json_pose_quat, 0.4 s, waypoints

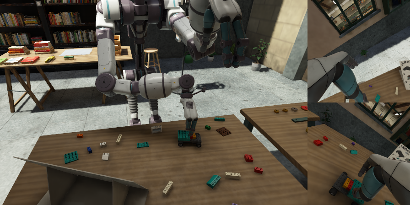R 629 121 93, 1 -2 -100, 96 -29 2, 27, tips 22 25 153, 23 91 155, 9 54 84. L 859 46 574, 0 0 -100, -100 0 0, 119, tips 21 14 152, 30 -130 154, 6 -130 154. Base. Camera 1313 -267 723, -83 23 -52, 27 96 -1
{"right": {"position": [0.629, 0.121, 0.093], "rotation": [0.012, 0.804, 0.595, 0.000], "gripper": 0.027, "thumb": [0.022, 0.025, 0.153], "index": [0.023, 0.091, 0.155], "middle": [0.009, 0.054, 0.084]}, "left": {"position": [0.859, 0.046, 0.574], "rotation": [0.002, 0.707, -0.708, 0.001], "gripper": 0.119, "thumb": [0.021, 0.014, 0.152], "index": [0.030, -0.130, 0.154], "middle": [0.006, -0.130, 0.154]}, "base": [0.000, 0.000, 0.000]}

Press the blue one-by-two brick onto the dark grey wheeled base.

{"right": {"position": [0.605, -0.025, 0.098], "rotation": [0.008, 0.750, 0.661, -0.003], "gripper": 0.029, "thumb": [0.022, 0.024, 0.153], "index": [0.022, 0.091, 0.155], "middle": [0.009, 0.054, 0.092]}, "left": {"position": [0.859, 0.044, 0.574], "rotation": [0.002, 0.707, -0.708, 0.000]}}
